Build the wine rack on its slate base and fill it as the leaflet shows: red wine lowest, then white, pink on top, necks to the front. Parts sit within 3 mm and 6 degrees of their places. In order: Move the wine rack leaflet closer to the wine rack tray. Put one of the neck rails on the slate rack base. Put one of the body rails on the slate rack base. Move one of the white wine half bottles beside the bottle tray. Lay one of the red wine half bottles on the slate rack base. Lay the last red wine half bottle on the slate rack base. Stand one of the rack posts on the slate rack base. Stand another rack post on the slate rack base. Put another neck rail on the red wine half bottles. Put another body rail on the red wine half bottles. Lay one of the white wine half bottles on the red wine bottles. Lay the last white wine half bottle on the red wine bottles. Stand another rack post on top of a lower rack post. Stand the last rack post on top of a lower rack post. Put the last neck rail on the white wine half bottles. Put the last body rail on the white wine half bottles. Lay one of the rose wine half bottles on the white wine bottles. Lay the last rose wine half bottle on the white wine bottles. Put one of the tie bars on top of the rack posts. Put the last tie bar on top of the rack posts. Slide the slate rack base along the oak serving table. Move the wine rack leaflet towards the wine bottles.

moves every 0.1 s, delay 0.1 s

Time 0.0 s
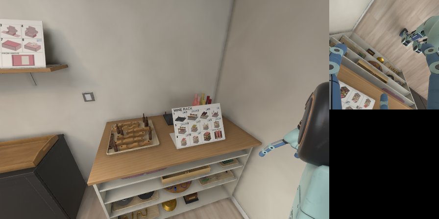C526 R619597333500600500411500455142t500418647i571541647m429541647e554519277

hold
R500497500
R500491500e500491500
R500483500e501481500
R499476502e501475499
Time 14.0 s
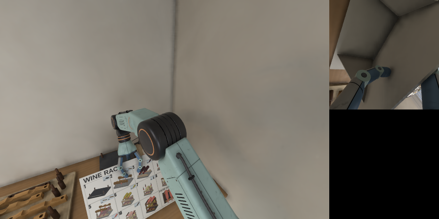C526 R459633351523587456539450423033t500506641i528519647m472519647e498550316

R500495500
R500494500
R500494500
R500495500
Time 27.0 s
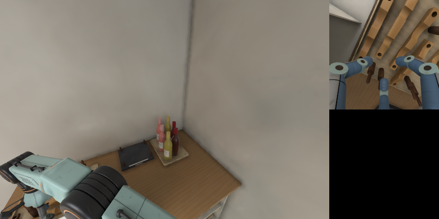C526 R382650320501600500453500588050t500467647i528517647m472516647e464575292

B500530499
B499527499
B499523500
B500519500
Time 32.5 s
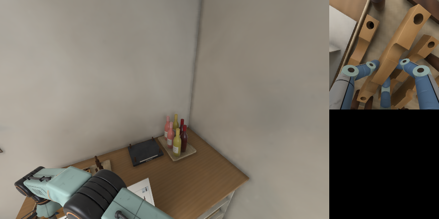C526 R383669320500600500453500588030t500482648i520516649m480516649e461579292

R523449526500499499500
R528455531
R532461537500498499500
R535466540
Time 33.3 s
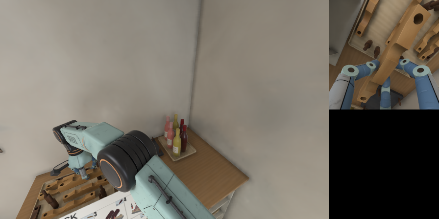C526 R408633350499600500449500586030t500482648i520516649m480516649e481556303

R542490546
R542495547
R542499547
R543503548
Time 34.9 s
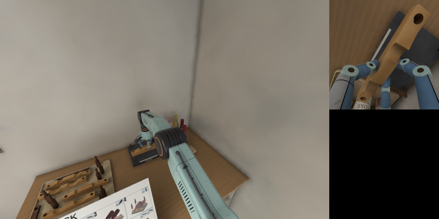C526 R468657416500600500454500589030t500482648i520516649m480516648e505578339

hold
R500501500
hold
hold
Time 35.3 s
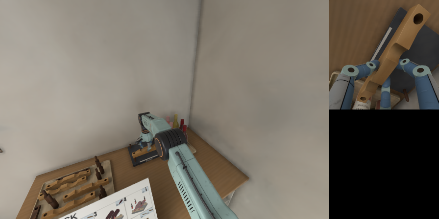C526 R469660416500600500454500589030t500482648i520516649m480516648e505579340

R500500500
R500501499502501501500
R500502499503500502500
R500502499503500502500
R500503499
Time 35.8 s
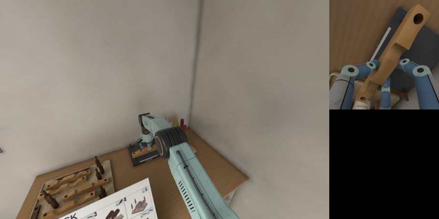C526 R468660416498600503455497589030t500482648i520516649m480516648e506576339

R500504500501500501500
R500505500
R500505500
R500505500
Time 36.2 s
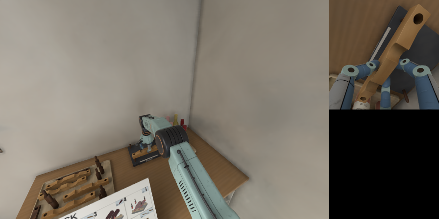C526 R468662416497600504455495589030t500482648i520516649m480516648e506575338

R500505500
R500505500
R499505500
R499505500
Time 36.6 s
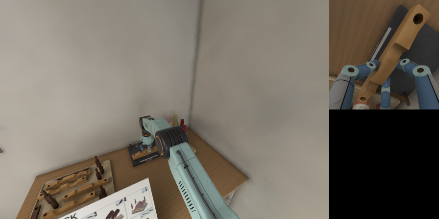C526 R468665416497600504455495589030t500482648i520516649m480516648e506576339

R500505500
R501505500
R500505500
R500506500
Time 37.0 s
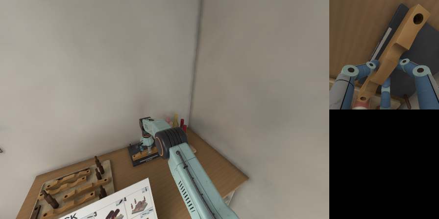C526 R468667416497600504455495589030t500482648i520516649m480516648e506577339

R500506500
R501505500
R500505500
R500505500
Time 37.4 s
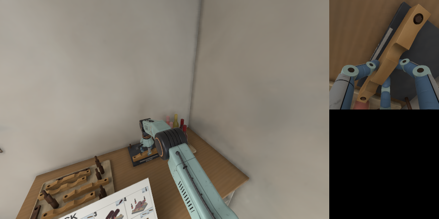C526 R468670416497600504455495589030t500482648i520516649m480516648e506579339

R500505500
R500505500
R500504500
R500504500
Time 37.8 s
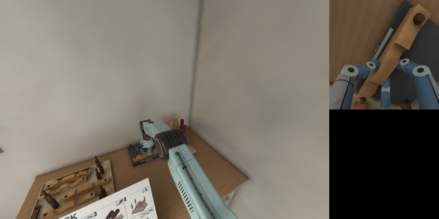C526 R468672416497600504455495589030t500482648i520516649m480516648e505580340

R500503500
R500502500
hold
hold
R502501496
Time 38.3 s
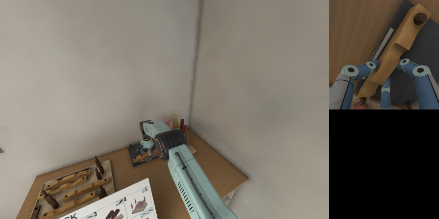C526 R468673416497600504455495589030t500482648i520516649m480516648e505581340

R504501492
R506501489
R509501484m502491497
R511501479m502483495
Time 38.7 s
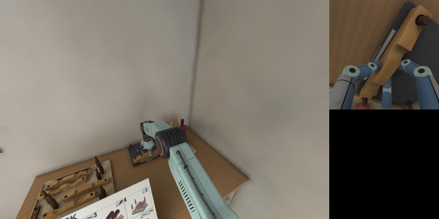C526 R469673414497600505455494589030t500485647i520519649m481519648e506577338

R512500477m505480494
R511500478t500521487m508477493
R511500479
R511500478m508478494
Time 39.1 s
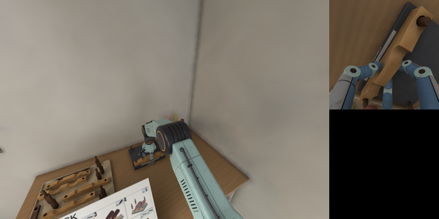C526 R473673407497600505455494589031t500488646i519521649m480522648e508568335

R511500478
R511500478
R511500479
R511500478
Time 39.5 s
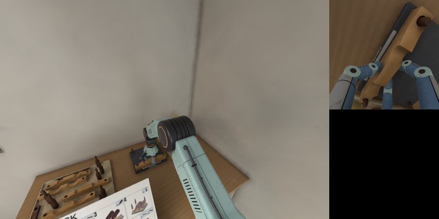C526 R477673399497600505455494589031t500488646i519521649m480522648e509561332

R511500478
R511500478
R511500478
R511500478
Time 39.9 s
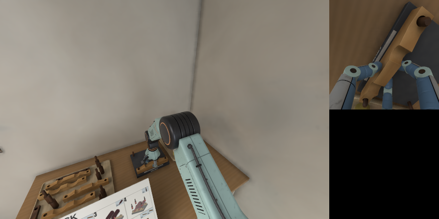C526 R480673393496600505455494589031t500488646i519521649m480522648e511555329

R511500478
R511500478
R511500478
R511500478
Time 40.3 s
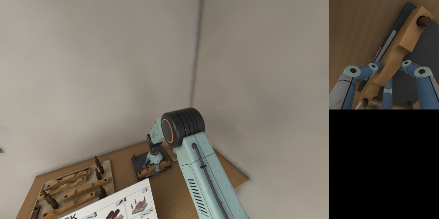C526 R484673385497600505455494589031t500488646i519521649m480522648e513551325

R511500479
R510500480
R509500481
R508500484
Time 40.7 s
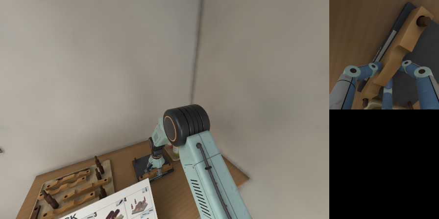C526 R487673379497600505455494589031t500488646i519521649m480522648e514546322

R507500487
R505500491
hold
hold
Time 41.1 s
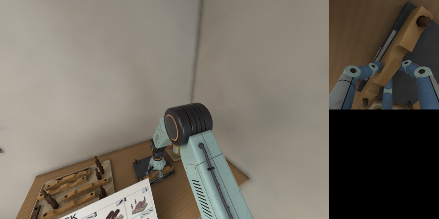C526 R489673376497600505455494589031t500488646i519521649m480522648e515545321

R504500492
R505500489
R506500487
R506500488
R505500491
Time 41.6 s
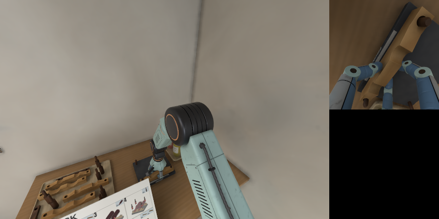C526 R490673374497600505455494589031t500489646i519522649m481522648e516544320

R502500495
R501500498
R500500499
R500500499
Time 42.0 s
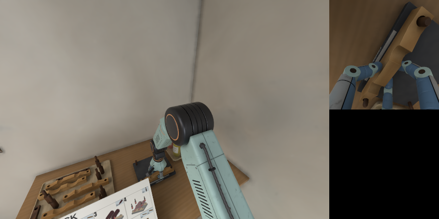C526 R490673374497600505455494589031t500488646i519521649m481522648e515544320

hold
hold
R501501498t500512494i494488497m506492497
Rt500501500i500501500m500501500
Rt500498500i502501500m498501500
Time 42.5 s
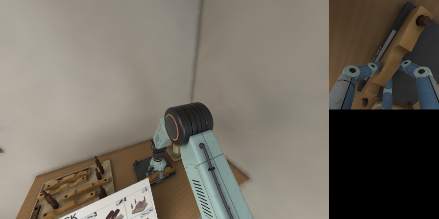C526 R490673374497600505455495589031t500487646i519521649m481522648e515544321

Rt500496500i504501500m496501500
Rt500485500i509501499m490501500
Rt500476500i516504498m481503499
Rt500481500i515502497m481502498
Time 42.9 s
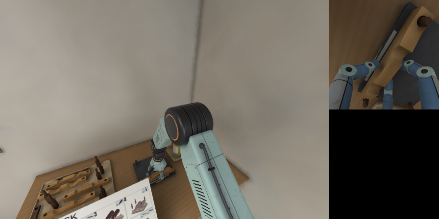C526 R490673374497600504455495589045t500478647i524524648m475525648e515544321

Ri513500497m483499497
Ri503494499m493496499
Ri497493500m500496500
R500500500i495493501m504496501
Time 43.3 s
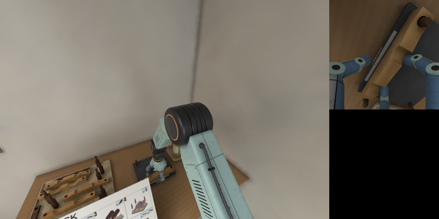C526 R490673374497600504455495589070t500463646i537524646m458524646e515544321

Ri494493501m505496501
Rm505496500
Ri495493500m504496500
Ri495493499m504496500
Ri495492499m504496500
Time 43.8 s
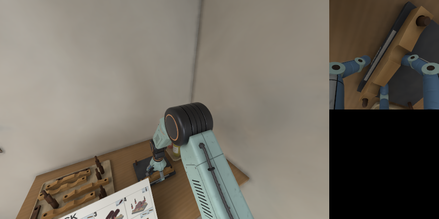C526 R490673374497600504455495589065t500463646i534522648m461523647e515544321

Ri495492498
Ri495492498m504496499
Ri495491498
Ri495491498m503496499
R501496498
R501490498
R500481496i495491497
R497472494499499500500i496491497
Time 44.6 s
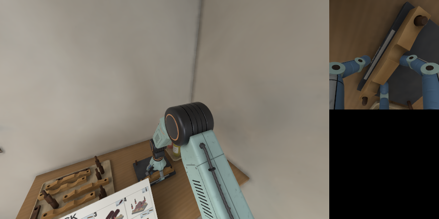C526 R490672374497600504455495589061t500463646i532520647m464521647e516543320

R486469489499497499500m501498500
R470470481498495499500i502503501m501500500
R457473474496494498500i503506502m503500500
R450477469495496497500i504507502m502501500
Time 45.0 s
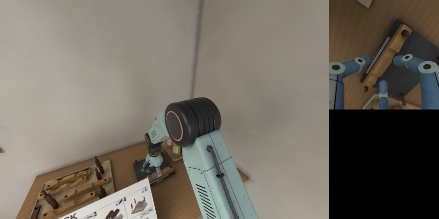C526 R483659370498600503451496587055t500463646i528512645m466518646e515537312

R448484467494498497500
R446487466494499497500
R445491466494500497500
R446494466494501497500
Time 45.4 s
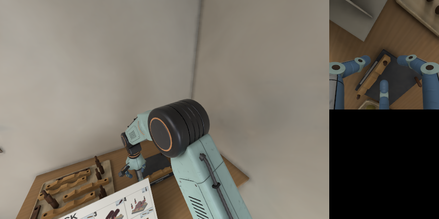C526 R461651355503600496448505585058t500463646i532518646m468519646e506537306

R446495466494502498500
R445497465494503498500
R445500465494503497500
R446502465494504497500
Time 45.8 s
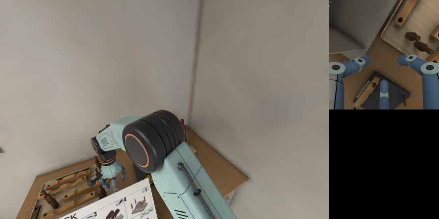C526 R437648340507599487451515586058t500463646i532518646m468519646e493543302

R445504464495504497500
R446507465495502497500
R451511468496500498500
R459515474497499500500
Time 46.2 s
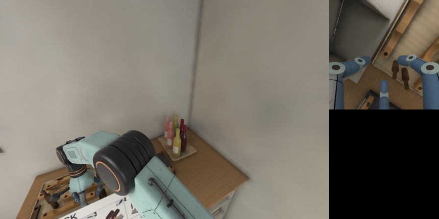C526 R414650324512597479456524586058t500463646i532518646m468519646e477557299

R468517480498498501500
R479519487
R488518493499499501500
R495514497
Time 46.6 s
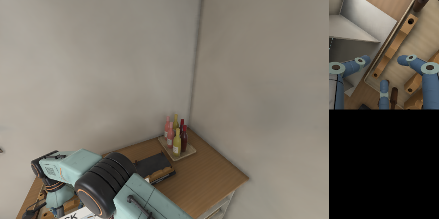C526 R400657315514596477454527585058t500463646i532518646m468519646e467570296

R498508500500500501500
R500503500
hold
hold
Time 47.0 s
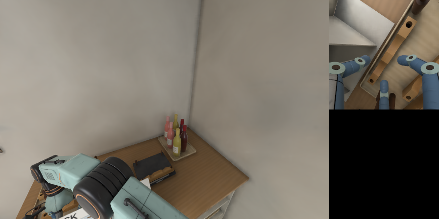C526 R398661314513596477453527584058t500463646i532518646m468519646e465573296

hold
R500504501t500503500i496498500m503498500
R500510501t500513497i484491495m516491496
R500519501t500503499i495497499m504498499
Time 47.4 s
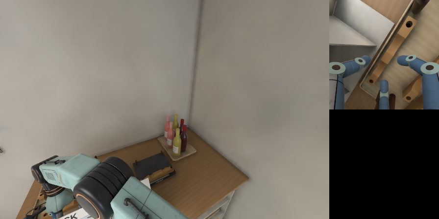C526 R398662314513596477453527584055t500464646i531518646m469518646e465573296

R501526502501500501500t500514496i483490494m517490494
R500527502t500496502i506504503m495503503
R501525500m494503503
R500521500
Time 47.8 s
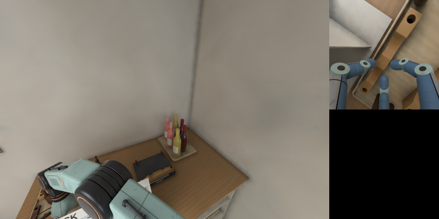C526 R398671315512597477453526585030t500475644i518511643m481511643e464577297

R500516500
R500511500i502501500
R500506500
R500503501
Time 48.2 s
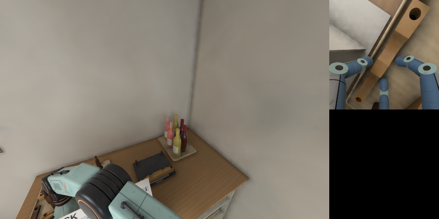C526 R398679315512597477453526585050t500467647i528517647m471516647e463581298

hold
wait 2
Rt500513502i490494500m511494500
Rt500520497
Rt500522495
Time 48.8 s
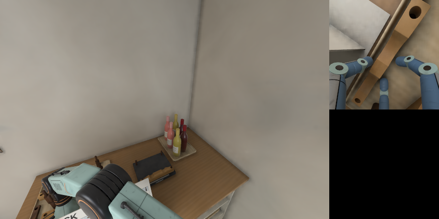C526 R398679315512597477453526585047t500469647i527516647m472516647e463582298

Rt500525490i494496499m506496499
R500501500t500525490i492492498m508492497
Rt500524489i489486495m510486494
Rt500524488i489481494m512480492
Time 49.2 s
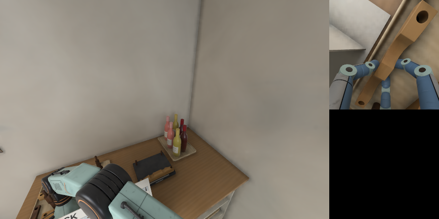C526 R398679315512597477453526585032t500483647i521518648m479517648e463582298

Rt500525487i489477491m511477491
Ri489477491m511477491
hold
hold
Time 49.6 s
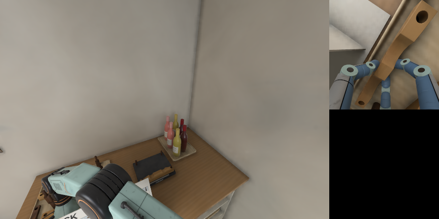C526 R398679315512597477453525585031t500482648i520516648m480516648e463582298

R500496500
R500488500
R501477501
R502467502500499500500
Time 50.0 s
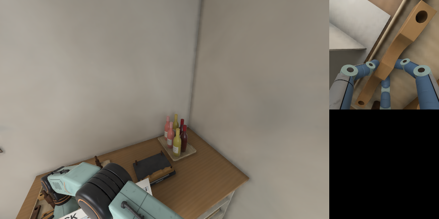C526 R398677315512597477453526585031t500482648i520516648m480516648e463580298

R507458508
R511450515501498500500
R518450522501498501500
R524453528501498501500
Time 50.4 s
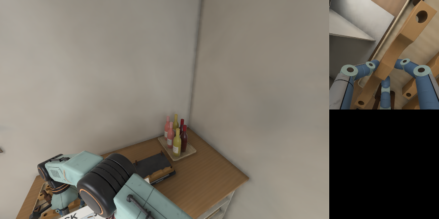C526 R401660319512597478452525584031t500482648i520516648m480516648e468570298

R528459535501498501500
R530465539502498501500
R533471541502498501500
R534475543502499501500
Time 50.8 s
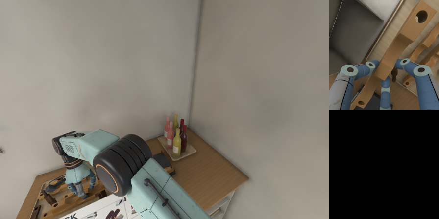C526 R411643331510598480449522583030t500482648i520516648m480516648e478558302

R535480545502500500500
R537485547502500500500
R538491548502500501500
R537494548503501501500
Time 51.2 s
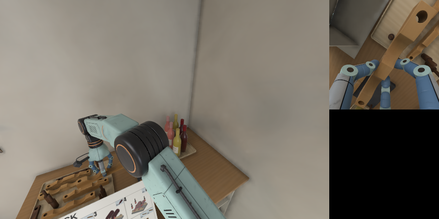C526 R428632353509598483448519583030t500482648i520516648m480516648e488552309

R537499547503501500500
R537504547503501500500
R536509546503501501500
R537513546
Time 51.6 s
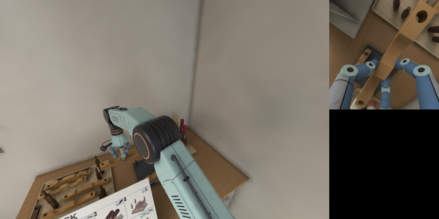C526 R442632371507599486448515584030t500482648i520516648m480516648e495553317

R537519545502500501500
R534523542503501501500
R532527540503502500500
R529530536502503500500
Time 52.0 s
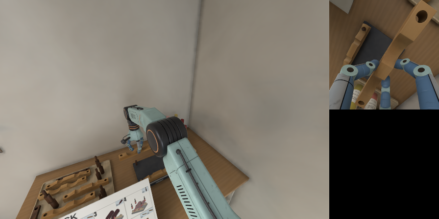C526 R460640393505599490449511585030t500482648i520516648m480516648e502560327

R525533531501503500500
R518531524501503500500
R511528515501502500500
R506524508501502500500
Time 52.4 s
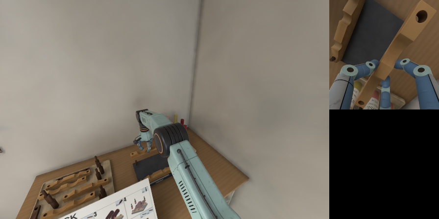C526 R471653407505599491453510588030t500482648i520516648m480516648e505572336

R502517503
R501511501
R500505500
hold
